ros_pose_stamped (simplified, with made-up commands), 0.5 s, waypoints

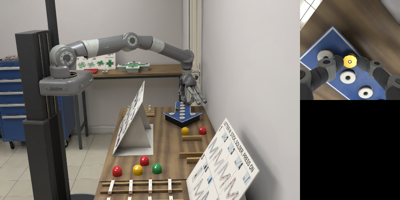R 670 454 70, 2 -2 -100, 78 -63 3, 22, tips 0 -23 175, 30 122 159, 0 22 178, -30 124 157. Base. Camera 872 -1679 700, -20 94 -28, 98 20 -3
pose: {position: {x: 0.6697, y: 0.4543, z: 0.0703}, orientation: {x: 0.902, y: 0.432, z: 0.004, w: 0.012}}
gripper: {position: 0.0217}
thumb: {thumb_x: 0.0000, thumb_y: -0.0231, thumb_z: 0.1751}
index: {index_x: 0.0303, index_y: 0.1220, index_z: 0.1595}
middle: {middle_x: 0.0000, middle_y: 0.0219, middle_z: 0.1781}
ring: {ring_x: -0.0303, ring_y: 0.1243, ring_z: 0.1568}
base: {forward: 0.0000, left: 0.0000, turn_left: 0.000}

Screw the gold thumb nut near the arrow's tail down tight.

pose: {position: {x: 0.6693, y: 0.4547, z: 0.0668}, orientation: {x: 0.991, y: 0.136, z: -0.001, w: 0.015}}
gripper: {position: 0.0039}
thumb: {thumb_x: 0.0000, thumb_y: -0.0108, thumb_z: 0.1710}
index: {index_x: 0.0303, index_y: 0.1097, index_z: 0.1689}
middle: {middle_x: 0.0000, middle_y: 0.0026, middle_z: 0.1699}
ring: {ring_x: -0.0303, ring_y: 0.1105, ring_z: 0.1678}
